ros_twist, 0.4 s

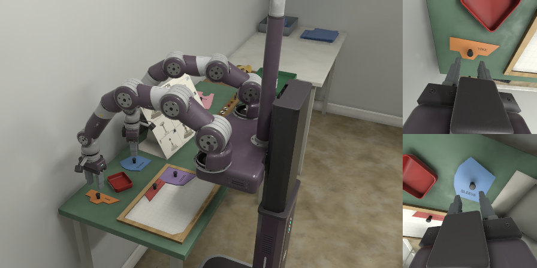R 523 -24 81, -1 0 -100, 44 -90 -1, 42. L 534 248 85, 0 1 -100, -100 7 0, 42. Base. Camera -364 1255 1122, 34 -78 -53, -91 -41 1

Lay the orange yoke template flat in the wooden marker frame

right_twist: {linear: {x: 0.018, y: -0.011, z: -0.072}, angular: {x: 0.01, y: 0.00, z: -0.02}}
right_gripper: {position: 0.042}
left_twist: {linear: {x: 0.001, y: -0.004, z: -0.065}, angular: {x: 0.00, y: 0.00, z: 0.00}}
left_gripper: {position: 0.042}
cmd_vel: {linear: {x: 0.000, y: 0.000}, angular: {z: 0.000}}
